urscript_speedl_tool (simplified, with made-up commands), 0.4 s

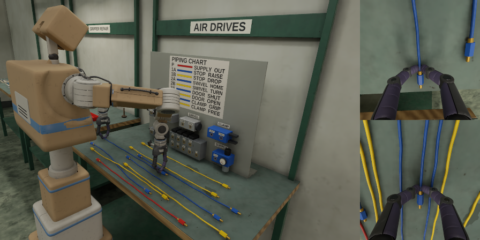R -71 614 1036, 1 100 0, 68 -1 74, 1, tips 0 -7 148, 0 10 148. L -486 614 1432, 0 100 0, -70 0 -71, 2, tips 0 9 148, 0 -9 148. Base. Camera 631, 2 31 95, 100 -6 0

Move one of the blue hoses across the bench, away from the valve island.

right: speedl(in_tool([0.000, 0.002, -0.016, 0.00, 0.00, 0.00]), a=5)
right: rq_move(254)
right: set_thumb([0.000, 0.047, -0.035])
right: set_index([0.000, -0.064, -0.054])
left: speedl(in_tool([0.000, -0.002, -0.016, 0.00, 0.00, 0.00]), a=5)
left: rq_move(255)
left: set_thumb([0.000, -0.045, -0.034])
left: set_index([0.000, 0.062, -0.053])
set_base([0.000, 0.000, 0.000])
